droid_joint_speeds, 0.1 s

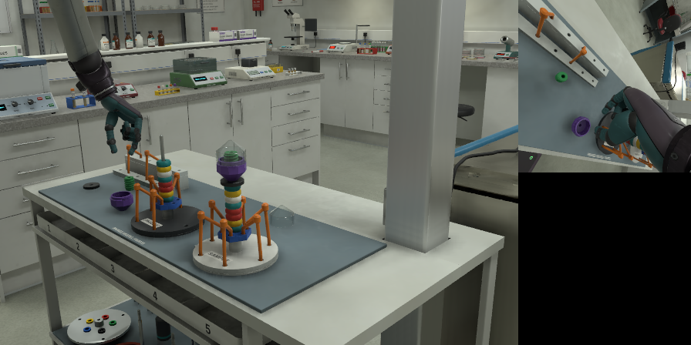R joints 35 57 49 112 82 -53 -102, 493 -28 153, -31 -25 -92, 95 -18 -27, 16, tips 15 25 124, 15 69 125, 7 43 74, -10 40 66, -21 39 60. Torso joints 900. Base. Camera -159 -1251 486, 64 71 -29, 73 -68 -3

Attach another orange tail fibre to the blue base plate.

[-0.47, 0.21, -0.08, -0.29, -0.43, -0.26, 1.47, 0.83, 0.000, 0.000, 0.000, 0.000, 0.000, 0.000, 0.000, 0.000, 0.000, 0.000, 0.000, 0.000, 0.000, 0.000, 0.000, 0.000, 0.000, 0.000, 0.00]
